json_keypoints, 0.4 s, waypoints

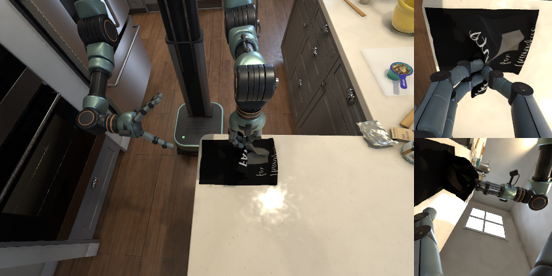R 575 59 1112, 3 100 -8, -33 9 94, 126, tips 0 -78 144, 12 104 128, -12 103 128. L 598 292 1076, 4 0 -100, 0 100 0, 0, tips 0 5 146, 12 -7 147, -12 -6 148. Camera 859 242 1586, -47 -11 -88, -6 99 -9
{"right": {"points": [571.6, -60.4, 1121.8, 599.7, 52.6, 1043.3, 551.2, 65.5, 1180.5], "thumb": [0.0, -77.7, 143.9], "index": [11.5, 103.7, 127.9], "middle": [-11.5, 103.5, 128.1]}, "left": {"points": [593.5, 292.2, 1195.9, 598.1, 301.9, 1076.0, 598.2, 281.9, 1076.1], "thumb": [0.0, 5.3, 146.1], "index": [11.5, -7.3, 146.6], "middle": [-11.5, -5.9, 147.6]}}

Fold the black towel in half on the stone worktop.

{"right": {"points": [571.5, -60.7, 1121.8, 599.2, 52.5, 1043.3, 551.2, 65.3, 1180.7], "thumb": [0.0, -77.8, 144.5], "index": [11.5, 104.0, 127.6], "middle": [-11.5, 103.6, 127.8]}, "left": {"points": [594.8, 277.6, 1170.9, 599.0, 286.9, 1051.0, 599.2, 266.9, 1051.1], "thumb": [0.0, -8.8, 139.2], "index": [11.5, 2.5, 142.7], "middle": [-11.5, 7.0, 141.8]}}
